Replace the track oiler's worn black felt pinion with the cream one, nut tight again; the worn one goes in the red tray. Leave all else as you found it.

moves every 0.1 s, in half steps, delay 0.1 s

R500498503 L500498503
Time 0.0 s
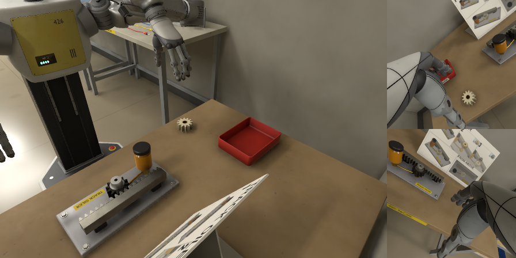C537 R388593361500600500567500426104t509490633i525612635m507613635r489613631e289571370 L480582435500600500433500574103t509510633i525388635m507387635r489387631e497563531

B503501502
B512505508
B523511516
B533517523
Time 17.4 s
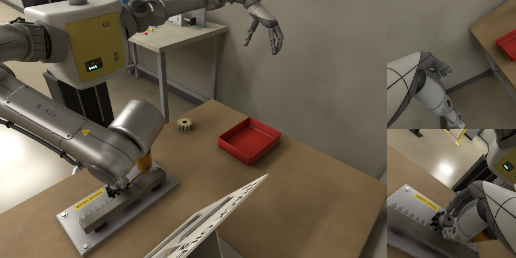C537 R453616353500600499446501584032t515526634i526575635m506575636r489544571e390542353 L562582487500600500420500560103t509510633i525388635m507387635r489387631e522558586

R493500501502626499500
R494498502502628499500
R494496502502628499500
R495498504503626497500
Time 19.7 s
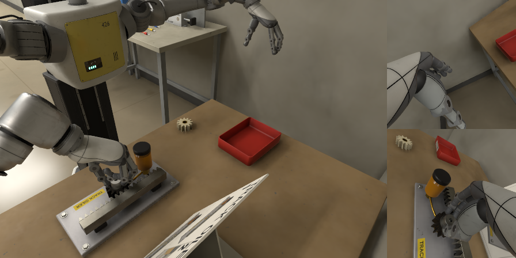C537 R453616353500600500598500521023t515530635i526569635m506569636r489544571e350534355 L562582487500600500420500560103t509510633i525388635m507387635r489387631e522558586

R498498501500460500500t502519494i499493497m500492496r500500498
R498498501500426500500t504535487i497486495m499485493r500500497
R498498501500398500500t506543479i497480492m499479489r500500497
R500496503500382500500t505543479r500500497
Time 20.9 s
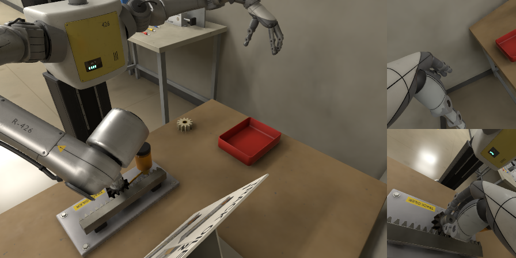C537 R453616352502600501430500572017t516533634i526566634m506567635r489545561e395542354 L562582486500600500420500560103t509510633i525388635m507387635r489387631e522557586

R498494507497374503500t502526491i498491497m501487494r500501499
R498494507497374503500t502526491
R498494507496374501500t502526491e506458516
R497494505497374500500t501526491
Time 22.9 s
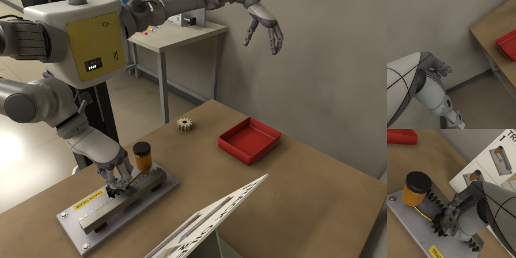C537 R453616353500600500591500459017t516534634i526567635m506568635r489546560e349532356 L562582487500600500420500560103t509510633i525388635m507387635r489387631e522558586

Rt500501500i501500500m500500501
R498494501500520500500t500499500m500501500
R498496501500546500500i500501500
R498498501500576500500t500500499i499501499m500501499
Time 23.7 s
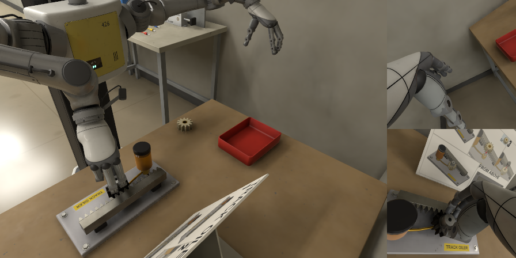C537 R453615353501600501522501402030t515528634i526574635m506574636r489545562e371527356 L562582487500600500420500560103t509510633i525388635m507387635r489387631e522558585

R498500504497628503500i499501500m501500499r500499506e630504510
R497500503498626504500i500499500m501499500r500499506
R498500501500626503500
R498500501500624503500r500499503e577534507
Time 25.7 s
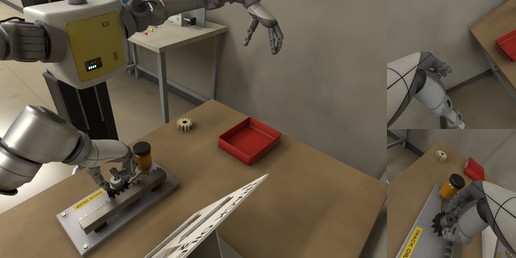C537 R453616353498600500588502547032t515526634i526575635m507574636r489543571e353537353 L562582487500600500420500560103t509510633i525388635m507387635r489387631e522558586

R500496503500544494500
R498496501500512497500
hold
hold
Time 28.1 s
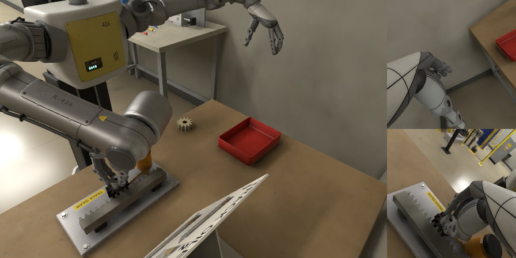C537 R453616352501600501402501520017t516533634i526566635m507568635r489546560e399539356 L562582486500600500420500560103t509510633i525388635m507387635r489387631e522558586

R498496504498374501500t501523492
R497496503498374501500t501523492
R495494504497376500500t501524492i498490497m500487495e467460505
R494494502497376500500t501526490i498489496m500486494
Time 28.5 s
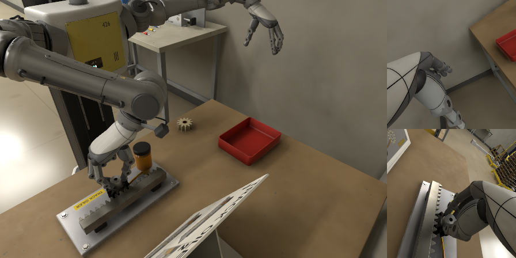C537 R453616353500600500422500437018t516534634i526567635m506568635r489546560e396530358 L562582487500600500420500560103t509510633i525388635m507387635r489387631e522558586

R496494501500376500500t501527490
R496494501500376500500t501527490i497489496e414478492
R494494500499376498500t501526490
R496494498499376498500t501526490
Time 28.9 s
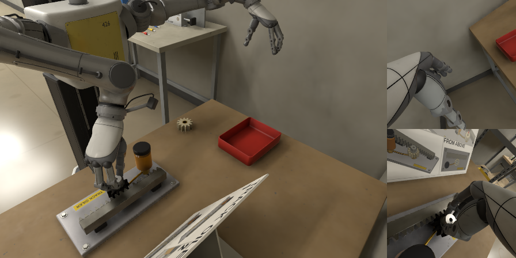C537 R453616353499600501499501400017t516534634i526567635m506568635r489546560e379525357 L562582487500600500420500560103t509510633i525388635m507387635r489387631e522557586

R496494498499374498500t500526490
R496494498500376497500t500527490e379518501
R496494498500388497500t500527490
R496494498500404497500t500527490
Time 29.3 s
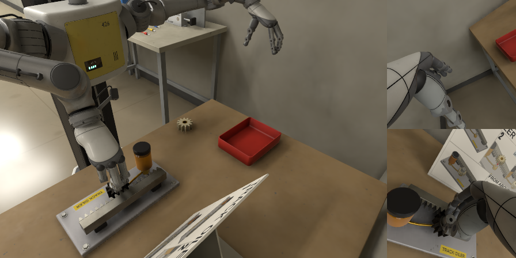C537 R453616353498600500575501434017t516534634i525567635m506568635r489546560e356528356 L562582487500600500420500560103t509510633i525388635m507387635r489387631e522558586

R497494497502436496500t500526490
Rt500526490
R499494498500494497500t500526490
Rt499526490
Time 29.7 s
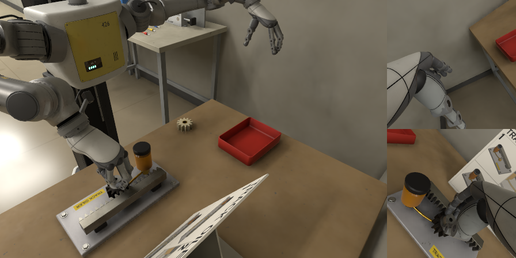C537 R453616353499600500590501457017t516534634i525567635m506568635r489546560e350531356 L562582487500600500420500560103t509510633i525388635m507387635r489387631e522558586

Rt499522492i498490497m500488495
Rt499509497i499496499m500495498
R497494497499504498500t500499500i500501500m500501500
R499494498499522498500
R499496498500548500500m500501500
R498498501500578500500t500500499i500500499m500501500e561476498
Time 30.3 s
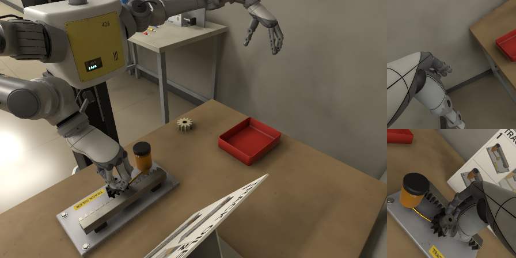C537 R453615353500600500585500448022t515531634i526570635m506569635r489546560e352530356 L562582487500600500420500560103t509510633i525388635m507387635r489387631e522558586

R500498500500604500500t500499500i500501500m500502500
R501496502497618500500t499495500i500505500m500505500r500499502e622474501
R501498502497624503500t499495500i499506500m501504500r500499506
R501498502497626503500t499497500i500503500r500497507
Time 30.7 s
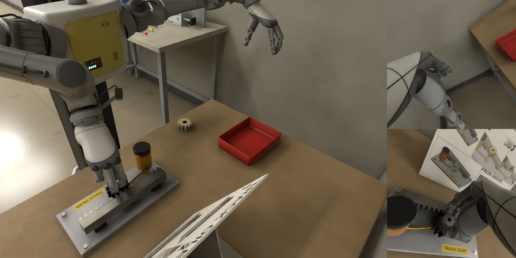C537 R453615353501600501529501404029t515528634i526573635m506573635r489546561e372525356 L562582487500600500420500560103t509510633i525388635m507387635r489387631e522558585

R498500501500626503500r500498507e625506511
R497500503500626503500t500501500r500499505
R497498503500626503500
R498500501500626503500r500500502
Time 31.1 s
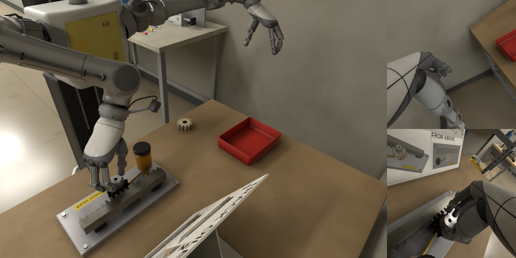C537 R453615353501600501443501418032t515526634i526575635m507574636r489543570e393528358 L562582487500600500420500560103t509510633i525388635m507387635r489387631e522558586

R497502500500624503500e558540503
R497502500501626502500
R498500501500626500500
R497500500501624502500
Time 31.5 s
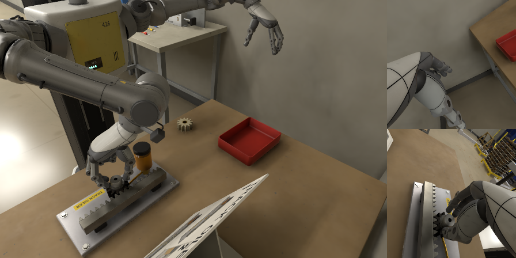C537 R453615353500600500400500493031t515527634i526575635m507574636r489543571e400536357 L562582487500600500420500560103t509510633i525388635m507387635r489387631e522558586

R497500500502624499500e486540483
R496500498502626499500
R496500498502628499500
R496498498502626499500
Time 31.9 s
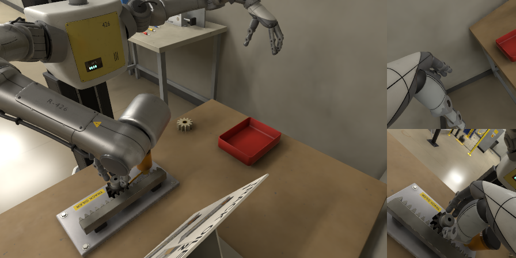C537 R453615353499600499432500573031t515527634i526575635m507574636r489543571e393543353 L562582487500600500420500560103t509510633i525388635m507387635r489387631e522558586

R496500498500626497500e411504482
R497498500500626497500
R497498500502626496500
R497498500502628496500
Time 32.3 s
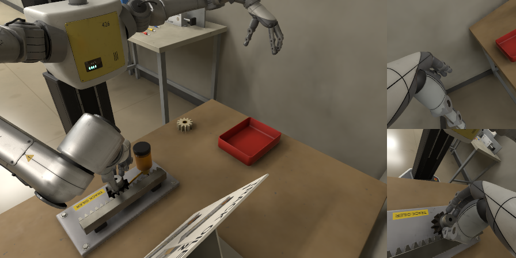C537 R453616353498600499514501599031t515527634i526575635m507574636r489543571e373542351 L562582487500600500420500560103t509510633i525388635m507387635r489387631e522558586

R497498500502628496500
R498496501500620497500e406472517
R498496501499610496500
R498496501500576494500
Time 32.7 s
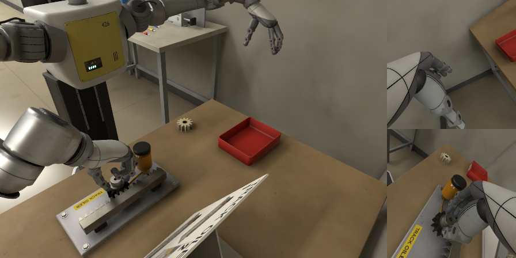C537 R453616352498600500585502553031t515527634i526574635m507574636r489543571e353537354 L562582486500600500420500560103t509510633i525388635m507387635r489387631e522558586

R498496501500536494500
hold
hold
hold
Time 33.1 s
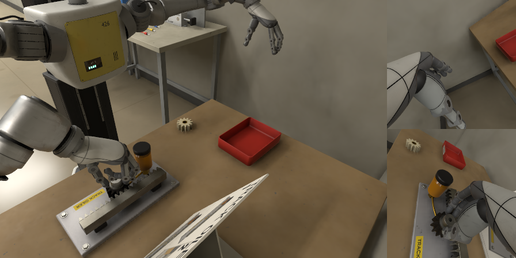C537 R453616352500600500595500531031t515527634i526574635m507574636r489543571e350535355 L562582486500600500420500560103t509510633i525388635m507387635r489387631e522558585

hold
Rt500502500i500499500m500497500
R498498501500498500500t501505500i500495500m500495500
Ri500492500m500495500
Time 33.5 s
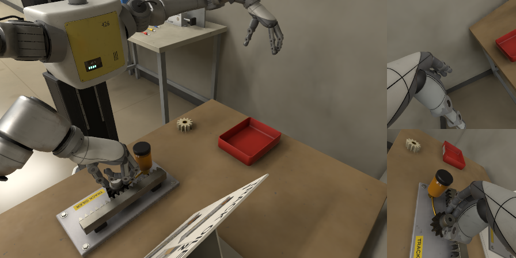C537 R453616352500600500595500531030t515527634i526574635m506574636r489543571e350535355 L562582487500600500420500560103t509510633i525388635m507387635r489387631e522558586

R498498501500498500500t501504500i500496500m500495500
R498498501500498500500t500499500i499500500m500498500
R498500501500490500500t501514496i498494498m500493497r500500499
R498500501500462500500t503527490i498487496m500488494r500500497
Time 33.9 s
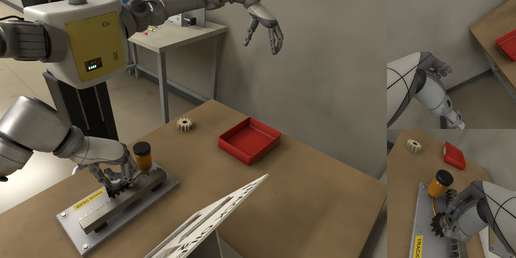C537 R453616352500600500594500533022t515531634i526570635m506568636r489543571e351536354 L562582487500600500420500560103t509510633i525388635m507387635r489387631e522558586

R498498501500430500500t503528490i498486496m500488494
R498498501500404500500t503531487i498484494m499486493r500500497e574526482
R500496503500386500500t504534485i497483494m499483492r500500497
R500496503500378500500t504536483i497481493m499482491r500500497
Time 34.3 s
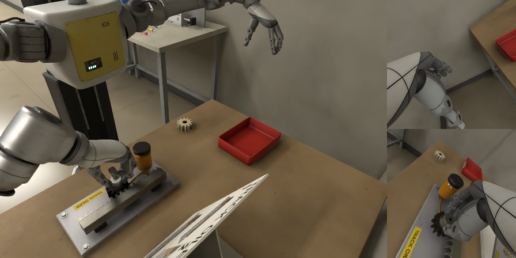C537 R453616352500600500564500577018t516534633i526568635m506568635r489543568e363541351 L562582486500600500420500560103t509510633i525388635m507387635r489387631e522558586

R500496503498376501500t504539481i497480492m500480490r500500497
R498496504498376501500t504537483m500481491r500501497e626510506
R498496504497376503500t503535484i497482493m500482491r500501497
R498496504497376503500t503533485i497484494m499484492r500501497
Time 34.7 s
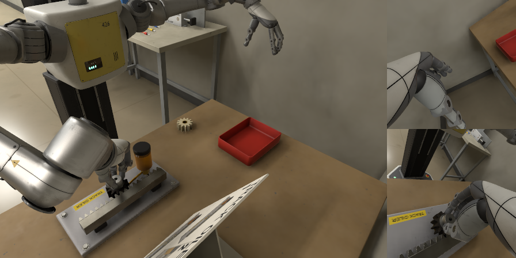C537 R453616352501600501481499598017t516534633i526568635m506567635r489544563e385544352 L562582486500600500420500560103t509510633i525388635m507387635r489387631e522558586

R498496504497378503500t502530487i497485495m500485493r500501498
R497496503497376503500t502529488i497486495m500486493e575478526
R497494503497376503500t502528489i498487495m501488494r500502499
R497494503496376501500t501527489
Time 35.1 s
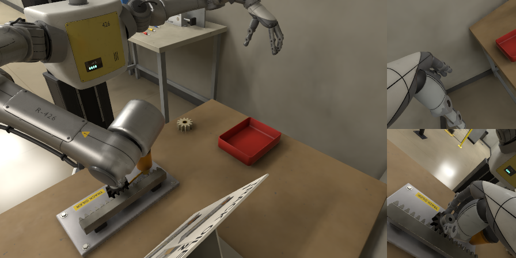C537 R453616353501600501412500548017t516534633i526568635m506567635r489545561e399540356 L562582486500600500420500560103t509510633i525388635m507387635r489387631e522558586

R496494501497376500500t501527490i498487496m500488495
R496494501497376500500t501526490e499456514
R497494500496376501500t501528489m499487494
R497494500497376500500t501527489i497487495
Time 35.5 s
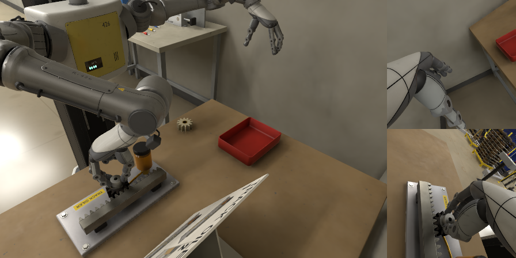C537 R453616353500600501407501463017t516534633i527568635m506567635r489547560e398532358 L562582487500600500420500560103t509510633i525388635m507387635r489387631e522558586

R497494500497376500500t501527489
R496494498499376498500t501527489e428468496
R497494500499376498500t501529488i497486495m500487494
R499494498499376498500t502530488i497485495m500486494
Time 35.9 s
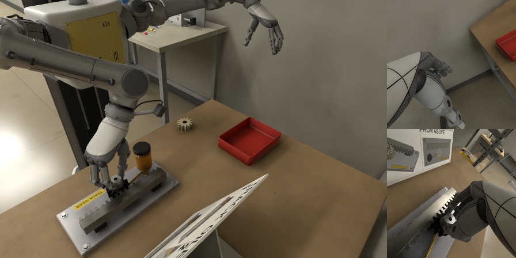C537 R453616353499600501470500405017t516534633i526568635m506567635r489547560e383526357 L562582487500600500420500560103t509510633i525388635m507387635r489387631e522558586

R499494498500376497500t502531487
R499494498500374497500t502531487e373510496
R497494500500378497500t501530487
R498492501500390497500t501530488
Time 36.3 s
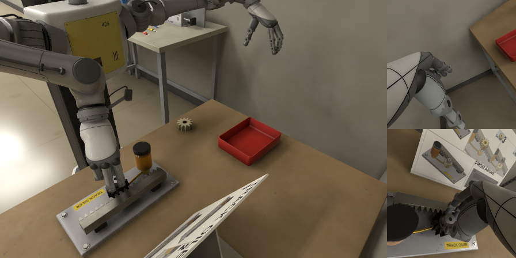C537 R453615353498600500554501416017t516534633i526568635m505567635r489547560e360528356 L562582487500600500420500560103t509510633i525388635m507387635r489387631e522558586

R498494501502404496500t501529488
R500492500500436494500t501528489
R500492500500472494500t500528489i497485495m501487494
Rt500528489i497486495
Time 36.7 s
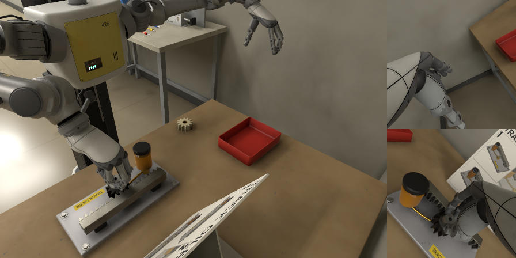C537 R452615353499600499591501459017t516534633i526568635m505567635r489547560e349532356 L562582486500600500420500560103t509510633i525388635m507387635r489387631e522558586

Rt500527489m501488494
Rt500525491i498487496m500489495
Rt500511497i499494498m500495498
R500492503502502499500t500500499i499500500m499500500
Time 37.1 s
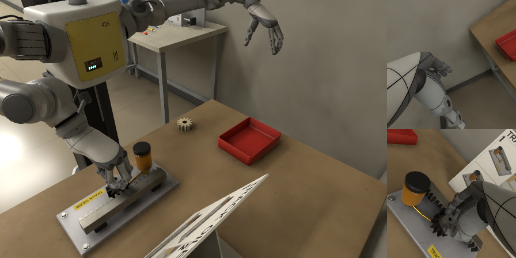C537 R453615353500600500591500459018t516533634i526568635m506567635r489547560e349532356 L562582486500600500420500560103t509510633i525388635m507387635r489387631e522558586

R500494503500518500500t500500499i500501500m500501500
R500496503500542500500t500500499i500501500e533478501
R500498503500574500500i500501500m500501500e551486495
R500498503498602501500t500499500i500502500m500502500
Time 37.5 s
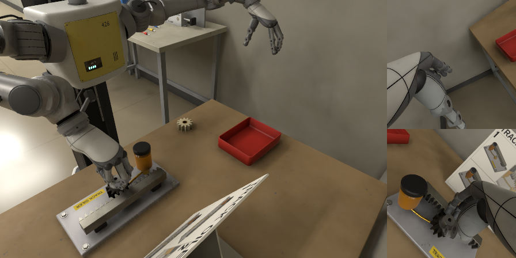C537 R453615353500600501582500442022t515531633i526570635m506569635r489547560e354529356 L562582486500600500420500560103t509510633i525388635m507387635r489387631e522558586

R498500501498618501500t499496501i500505500m500506500r500499502
R501498502498622501500t499495501i500504500m501506500r500498505
R498500501497624503500t499497501m501503500r500497507
R498500501498624504500r500498507e633498510
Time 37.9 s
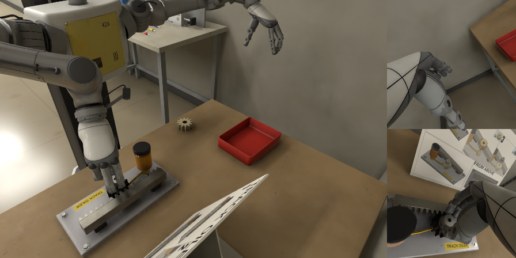C537 R453615353502600501513501401032t515527634i526574635m506575635r489545564e375528355 L562582487500600500420500560103t509510633i525388635m507387635r489387631e522558585

R497500503498622504500r500499505e618502515
R497500503500622503500r500500503
R497502503500622503500
R497502500500622503500r500500501e567530508
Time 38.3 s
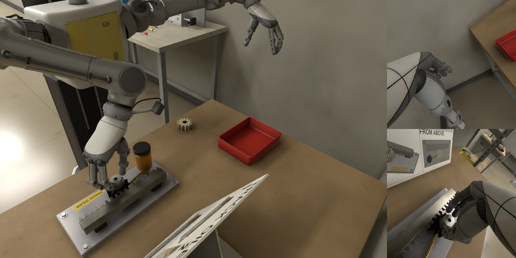C537 R453615353501600500432501427032t515526634i526575635m507575635r489543570e394531357 L562582487500600500420500560103t509510633i525388635m507387635r489387631e522558586

R497502500500622503500
R498500501501622502500e533536498
R496502501503622500500
R494502500503622500500
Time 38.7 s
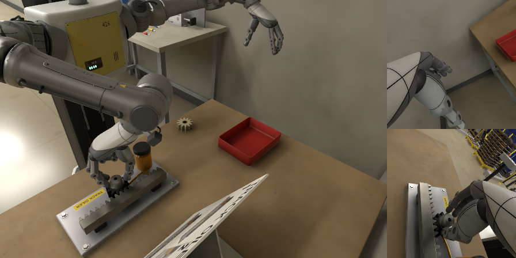C537 R453615353500600499400500504032t515526634i526575635m507575635r489543571e400537357 L562582487500600500420500560103t509510633i525388635m507387635r489387631e522557586

R494502500503622500500
R496502498502622499500e459530480
R497502500502622499500
R496500501502622499500
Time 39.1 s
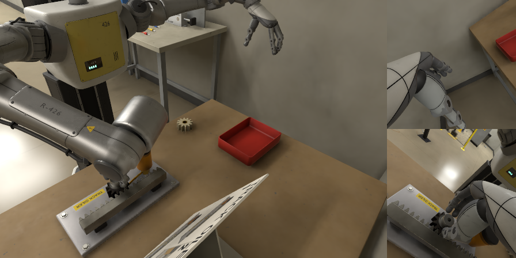C537 R453615353500600499439501579032t515526634i526575635m507575635r489543571e391543353 L562582487500600500420500560103t509510633i525388635m507387635r489387631e522558586

R496500501502622499500
R494500500502622499500e397494491
R494498500502624499500
R496498501502624496500
